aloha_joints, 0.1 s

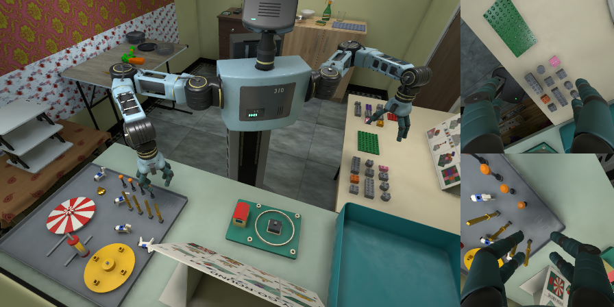R joints 79 118 -81 138 93 -85 -84, 267 -411 926, 1 1 -100, -25 97 0, 39, tips 18 -28 131, 19 27 131, -19 28 131, -19 -28 131. L joints 85 142 -77 131 -80 95 13, 168 504 977, 0 -1 -100, 92 39 0, 112, tips 19 66 131, 19 -66 131, -19 -66 131, -19 66 131. Torso joints 655. Base. Camera 838 -254 1575, -72 12 -69, 16 99 1
[1.478, 2.473, -1.338, 2.288, -1.391, 1.651, 0.234, 1.00, 0.019, 0.066, 0.131, 0.019, -0.066, 0.131, -0.019, -0.066, 0.131, -0.019, 0.066, 0.131, 1.381, 2.054, -1.411, 2.406, 1.626, -1.486, -1.467, 0.35, 0.018, -0.028, 0.131, 0.019, 0.027, 0.131, -0.019, 0.028, 0.131, -0.019, -0.028, 0.131, 0.655, 0.000, 0.000, 0.000]

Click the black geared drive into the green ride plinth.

[1.477, 2.472, -1.338, 2.288, -1.392, 1.650, 0.235, 1.00, 0.019, 0.066, 0.131, 0.019, -0.066, 0.131, -0.019, -0.066, 0.131, -0.019, 0.066, 0.131, 1.343, 2.195, -1.505, 2.366, 1.580, -1.392, -1.642, 0.35, 0.018, -0.028, 0.131, 0.019, 0.028, 0.131, -0.019, 0.028, 0.131, -0.019, -0.028, 0.131, 0.655, 0.000, 0.000, 0.000]
